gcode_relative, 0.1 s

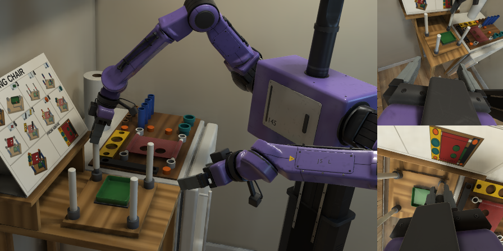R 534 -434 1030, 29 -11 -95, -36 -93 0, 20. L 474 46 1139, 20 -79 -57, -97 -24 0, 94. Base. Camera 1059 784 1735, -53 -72 -44, -82 56 7

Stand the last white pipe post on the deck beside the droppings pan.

T1 G91 G1 X-0.3 Y-0.2 Z-0.7 A0.0 B0.0 C0.0 S0.0
